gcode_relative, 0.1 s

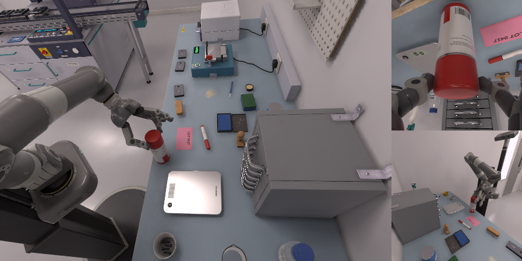R 421 -137 166, 22 -57 -79, 94 34 2, 58, tips 0 -43 175, 30 102 174, 0 39 178, -30 94 176. Camera 308 -607 765, 34 49 -80, 74 -67 -10

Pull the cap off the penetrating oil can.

G91 G1 X0.0 Y0.0 Z0.0 A0.0 B0.0 C0.0 S43.2
